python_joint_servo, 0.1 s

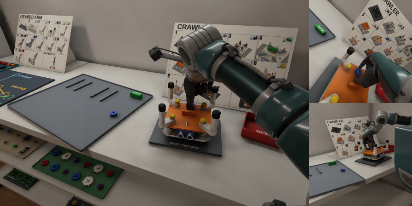R joints 91 30 -80 98 68 -74 44, 593 17 82, -1 0 -100, 91 41 -1, 16, tips 16 25 124, 15 68 125, 7 44 65, -10 41 58, -22 41 52. Torso joints 557. Camera 171 -230 377, 62 59 -53, 68 -73 -1
arm.servo_j([1.595, 0.532, -1.391, 1.702, 1.181, -1.286, 0.774])
arm.gripper.move(0.016)
arm.move_thumb(0.016, 0.025, 0.124)
arm.move_index(0.015, 0.068, 0.125)
arm.move_middle(0.007, 0.044, 0.065)
arm.move_ring(-0.010, 0.041, 0.058)
arm.move_little(-0.022, 0.041, 0.052)
torso.move(0.557)

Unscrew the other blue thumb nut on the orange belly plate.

arm.servo_j([1.637, 0.419, -1.441, 1.698, 1.020, -1.577, 1.334])
arm.gripper.move(0.017)
arm.move_thumb(0.016, 0.024, 0.124)
arm.move_index(0.015, 0.069, 0.125)
arm.move_middle(0.006, 0.043, 0.072)
arm.move_ring(-0.010, 0.040, 0.062)
arm.move_little(-0.021, 0.040, 0.057)
torso.move(0.555)
